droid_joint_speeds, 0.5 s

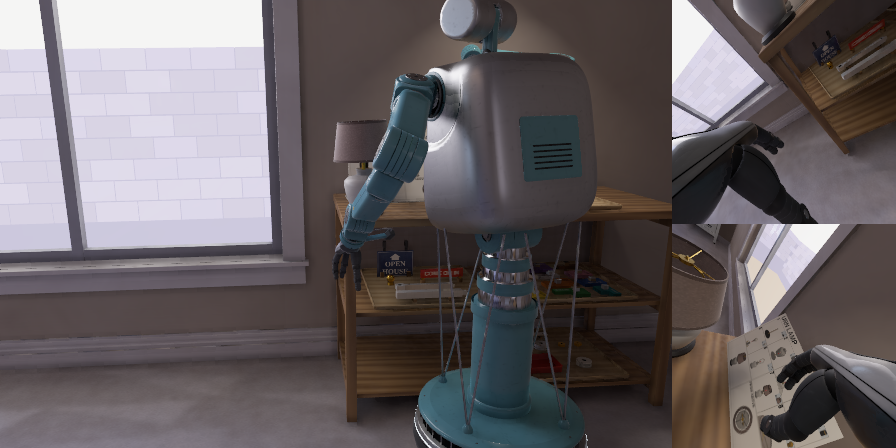R joints 125 47 -93 109 86 -69 41, 543 -151 1057, 1 0 -100, 91 42 1, 49, tips 15 15 124, 24 79 126, 6 79 125. L joints -57 32 14 123 16 -21 19, 192 375 631, 0 0 -100, -100 0 0, 96, tips 15 12 123, 21 -106 124, 4 -106 125. Torso joints 220. Base. Camera -1048 944 1097, 90 -39 -22, -40 -92 -2

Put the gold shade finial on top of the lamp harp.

[-0.10, 0.57, -0.14, 0.05, -0.23, 0.05, -0.02, 0.50, 0.000, 0.000, 0.000, 0.000, 0.000, 0.000, 0.000, 0.000, 0.000, 0.00, 0.00, 0.00, 0.00, 0.00, 0.00, 0.00, 0.00, 0.000, 0.000, 0.000, 0.000, 0.000, 0.000, 0.000, 0.000, 0.000, 0.000, 0.000, 0.000, 0.000]
